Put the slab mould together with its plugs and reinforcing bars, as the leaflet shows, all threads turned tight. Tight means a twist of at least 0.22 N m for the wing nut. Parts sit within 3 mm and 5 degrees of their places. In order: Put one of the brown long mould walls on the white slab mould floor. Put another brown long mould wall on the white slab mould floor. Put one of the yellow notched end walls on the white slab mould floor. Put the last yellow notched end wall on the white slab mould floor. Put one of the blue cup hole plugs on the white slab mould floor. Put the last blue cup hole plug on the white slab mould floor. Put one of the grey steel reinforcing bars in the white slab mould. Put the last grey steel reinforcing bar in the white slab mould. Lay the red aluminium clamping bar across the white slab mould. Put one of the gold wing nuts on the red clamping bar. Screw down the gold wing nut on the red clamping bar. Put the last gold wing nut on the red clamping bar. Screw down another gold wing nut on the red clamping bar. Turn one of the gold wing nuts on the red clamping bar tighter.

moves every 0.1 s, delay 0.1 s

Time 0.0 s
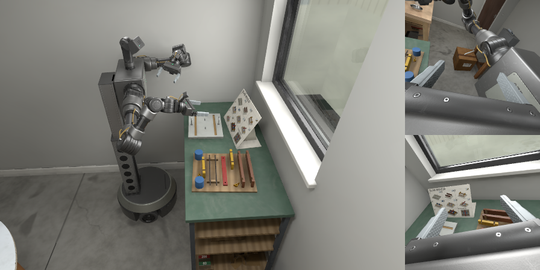C538 R500694554588532536537501407110e404710496 L437688633465534413407478529110e461700746

hold
R500497500 L500498500
R500491500e500491500 L500491500e500491500
R500482500e500483500 L500482500e500483500
R499475501e501476500 L499475501e500476500
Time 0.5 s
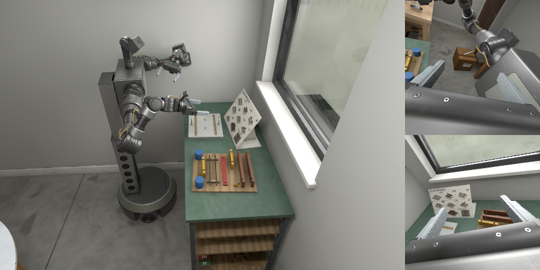C538 R500692554588532536537501407110e404709496 L437685633465534413407478529110e461699746

R499472501e502474500 L499472501e500473500
R499475501e501475500 L499475500e500475500
R500479500e500479500 L500479500e500479500
R500480500e500480500 L500481500e500481500
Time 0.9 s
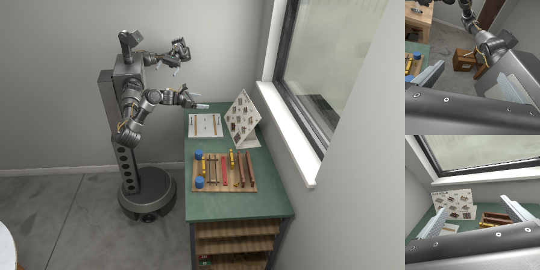C538 R499681554588532536537501407110e405697496 L437674633465534413407478529110e461687746

R500480500e500480500 L500480500e500480500
R500481500e499481500 L500481500e500481500
R500485500e498483500 L500484501e500484500
R500491500e498489500 L500491501e499490500
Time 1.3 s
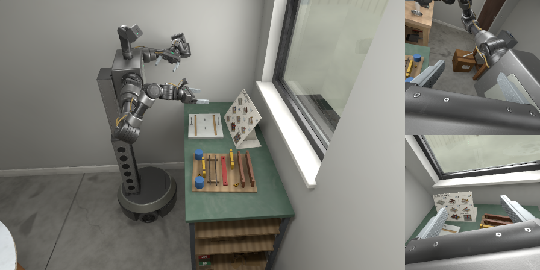C538 R500673554588532536537501407110e404689496 L437667633465534413407478529110e461679746

hold
R500499500 L500500500
hold
hold
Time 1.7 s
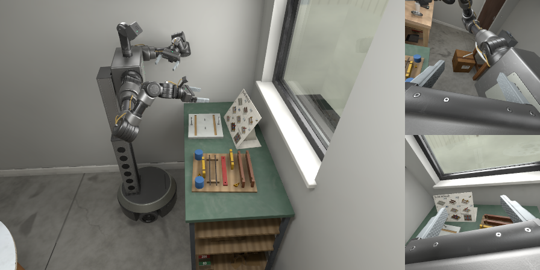C538 R500673554588532536537501407110e404688496 L437666633465534413407478529110e461679746

hold
B500500499
B500500495
B500500488
R500500500 B500500481
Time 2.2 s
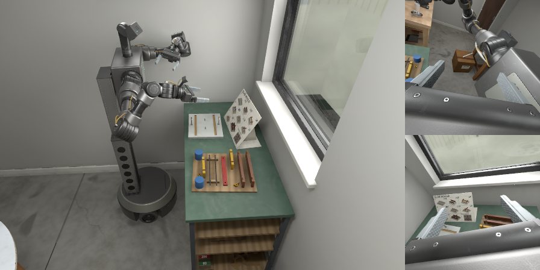C538 R499673554588532535537501407110e403688496 L437666633465534413407478529110e462679746

B500500474
R499500499 L499500498 B500500468
R498500499 B500500461
B500500454
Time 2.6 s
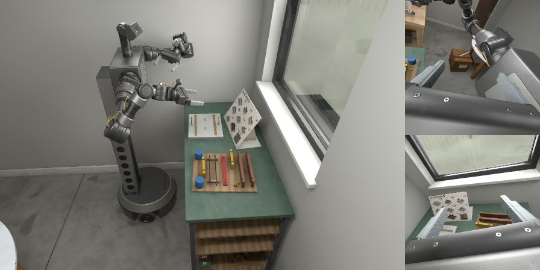C538 R490673542591532528529501404110e387688493 L435666627457534416410478537110e471679735

R499499499 B500500449
B500500444
B500500439
R499500500 B500500434
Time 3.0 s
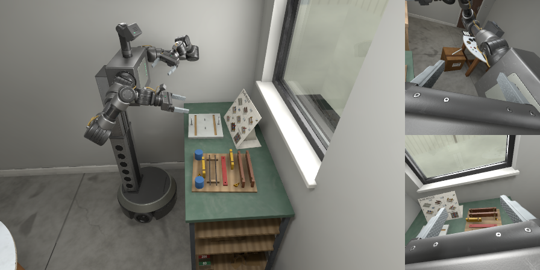C538 R472673524594532513513501401110e361688491 L431666616445534424417478551110e483679716

B500500429
B500500426
B500500423
R499499500 B500500420
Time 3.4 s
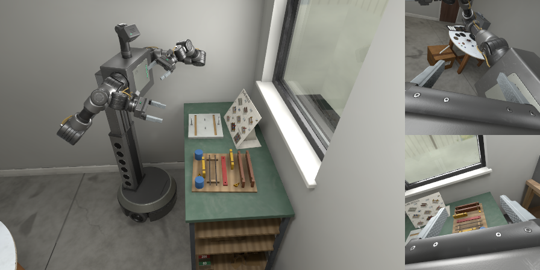C538 R442673504595532493492501400110e326689496 L421666602430534437429478567110e495679689

B500500417
L499499500 B500500416
B500500415
R499500501 B500500413
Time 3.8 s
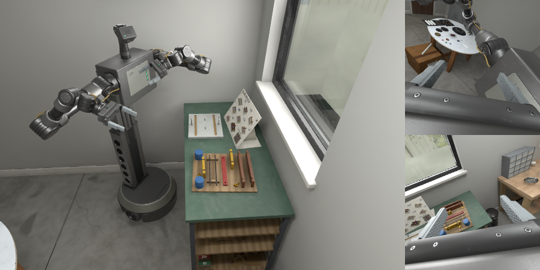C538 R403673489590532470468501405110e289689510 L408666590417534456448478582110e500678655

B500500413
B500500414
B500500414
B500500416
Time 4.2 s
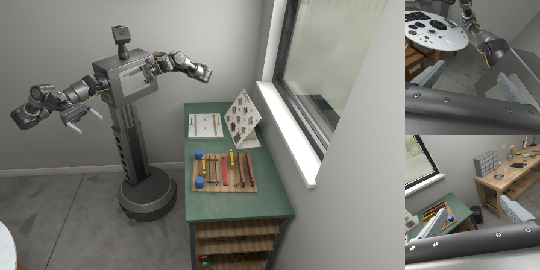C538 R366673484581531451448501415110e263689527 L393666581409534476468478592110e498678629

L500500501 B500500420
B500500423
B500500426
B500500428
